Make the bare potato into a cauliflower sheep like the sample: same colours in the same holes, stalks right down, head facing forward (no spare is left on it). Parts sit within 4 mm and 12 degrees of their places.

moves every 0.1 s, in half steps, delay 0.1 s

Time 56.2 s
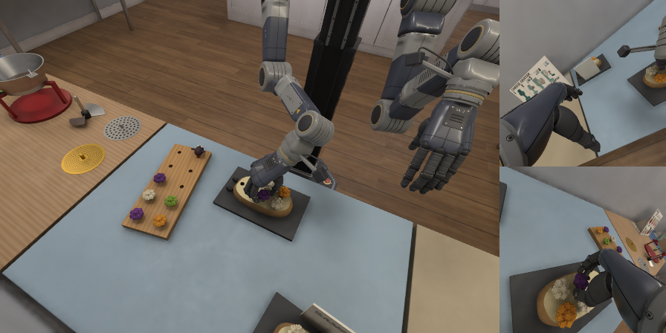C551 R514646340500600500405500469031t515523624i523569626m506570625r490543556l478542551e522606425 L589598330500600500545500589096t515512623i521394624m504394625r487393622l472396602e606613389

R500508503
R501508502
R500508503
R500506503
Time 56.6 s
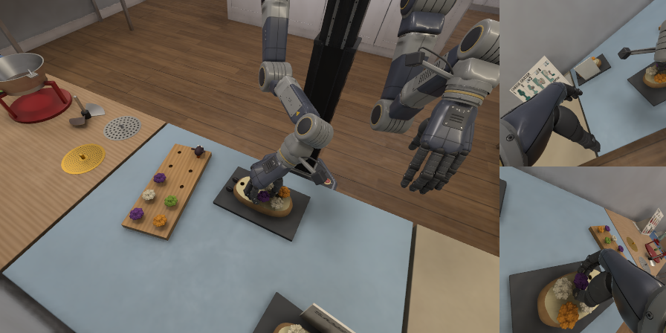C551 R514648340500600500405500469031t515523624i523569626m506570625r490543556l478542551e523606425 L589598331500600500545500589096t515512623i521394624m504394625r487393622l472396602e606613389

hold
hold
Rt500507499i500497499m500496499
Rt500499500i500499500m500499500
Rt500498500i500502500m500502500
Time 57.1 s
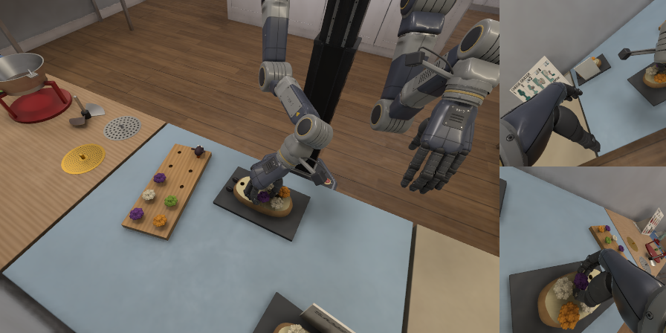C551 R514649340500600500405500469031t515523624i524569626m506570625r490543556l478542551e522606425 L589598331500600500545500589096t515512623i521394624m504394625r487393622l472396602e606613389

Rt500498500i500503500m500503500
Rt500497500i500504500m500504500
Rt500495500i500507500m500505500r500499502l500499501
Rt500496500m500504500r500497503l500498504
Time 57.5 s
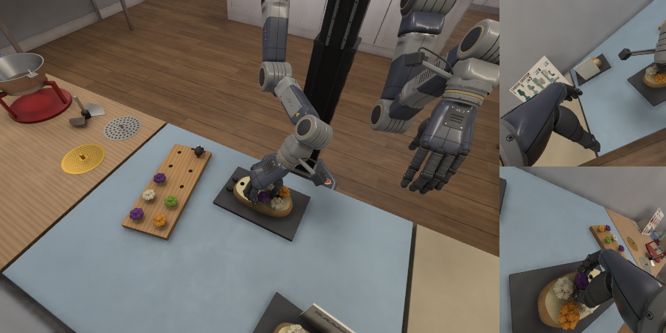C551 R514649340500600500405500469038t514520624i524572626m506573625r490543556l478542551e523606425 L589598330500600500545500589096t515512623i521394624m504394625r487393622l472396602e606613389

Ri500503500r500498506l500499503
Rt501500500r500499504l501499505
Rm501501500
R498492501r500500502l501499504
